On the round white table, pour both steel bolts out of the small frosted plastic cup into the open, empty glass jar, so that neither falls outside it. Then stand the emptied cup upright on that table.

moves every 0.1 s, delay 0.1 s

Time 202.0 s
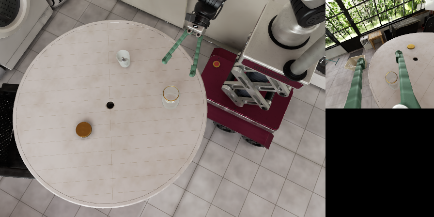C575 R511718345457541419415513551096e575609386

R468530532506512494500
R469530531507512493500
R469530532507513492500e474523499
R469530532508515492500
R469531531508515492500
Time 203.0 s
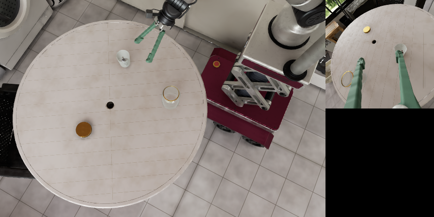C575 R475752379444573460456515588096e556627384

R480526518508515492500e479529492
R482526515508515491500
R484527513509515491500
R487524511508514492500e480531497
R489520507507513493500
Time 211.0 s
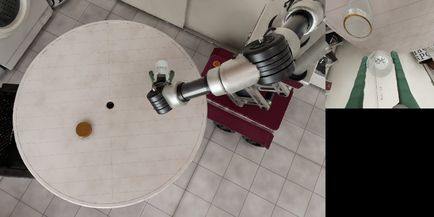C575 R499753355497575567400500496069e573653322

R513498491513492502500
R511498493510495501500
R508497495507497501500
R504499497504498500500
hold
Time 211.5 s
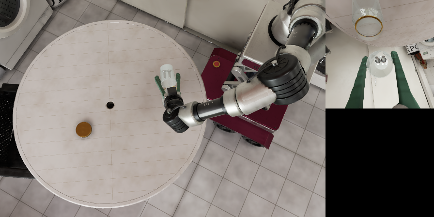C575 R504753351488560579401500485069e583661311

hold
hold
hold
R502500499
hold
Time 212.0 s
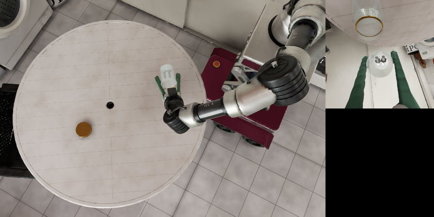C575 R504753351488560579401500485069e583661311

hold
hold
R501500501503500501500
R502502502507500502500e486519501
R503505503512500502500
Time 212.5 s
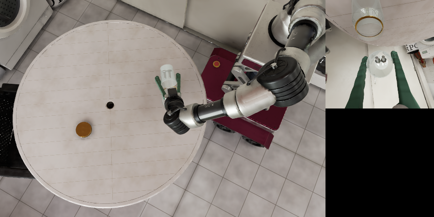C575 R504753351488557581401500485069e584662310

R504507503515500502500e486538497
R505507502517500503500e487541498
R505505501517500503500e486541500
R504503499516500502500e487540502
R503501498514500502500
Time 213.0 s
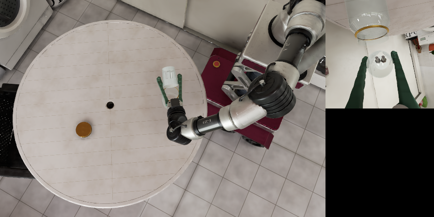C575 R506757352486532594401500485069e582679306

R502499497513500502500
R502497497513500502500e487532507
R502498497512500502500
R501498497511500502500
R501497497509500502500
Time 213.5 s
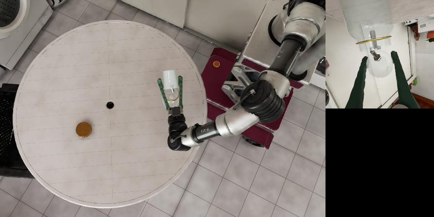C575 R507756351485508599401500485069e581695306

R502498498506500501500
R502498500503499500500
R501499500
R501499499500500500500
hold
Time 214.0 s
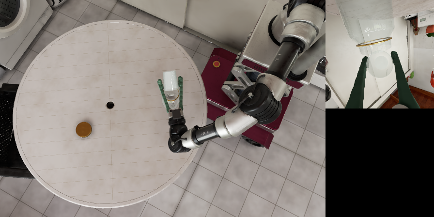C575 R507756350484500599401500484069e582701306

hold
hold
R501499500
hold
R500499501
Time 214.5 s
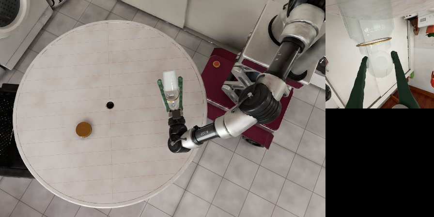C575 R507756350485500599401500485069e581701306

hold
hold
hold
R501496498496501500500
R499492496492501499500
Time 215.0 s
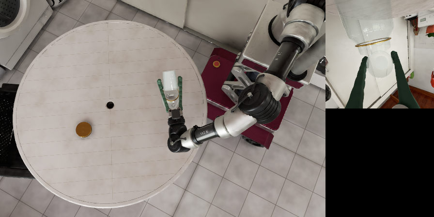C575 R506756350485501599401500485069e581701306

R497490493487502498500
R496490490483504498500
R494490488482504498500
R494491487482504498500
R494493485481505499500
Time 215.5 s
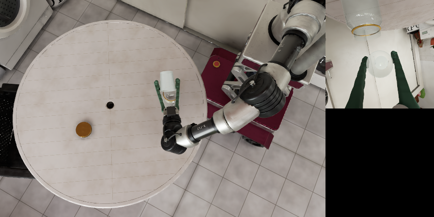C575 R503751345491529595400500490069e578685308

R493495484481506499500
R493497484481506499500
R493499483482506499500
R494500482482507500500
R493501482482507501500
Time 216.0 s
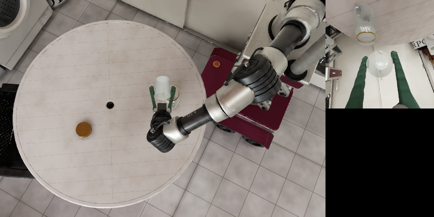C575 R499749336501560580400500502069e570672316

R494504482482507501500
R494505482482507502500
R493506482482507502500
R493507482481507503500
R494508482482507503500
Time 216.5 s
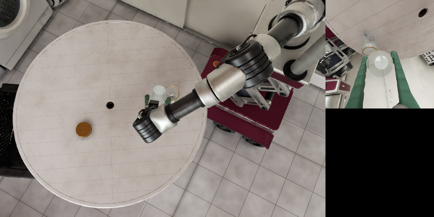C575 R494752326508583555401500515069e563666324

R494509482482507504500
R493511483482507504500
R494511482482507505500
R494512483482507505500
R493513483482507506500
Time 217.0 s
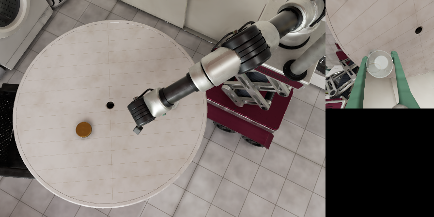C575 R490758316507597523404500528069e560658331

R494514485483506506500
R493514485483506507500
R494515486482505507500
R494516486482505508500
R495518487482505508500
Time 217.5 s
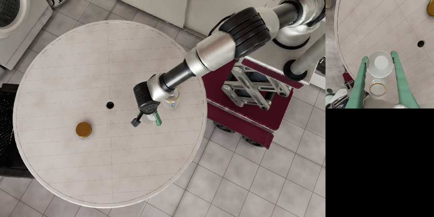C575 R485767308496599490408500539069e558651339

R495519487483504508500
R495526488483503508500
R495533489484503507500
R497537493490502505500
R499537497
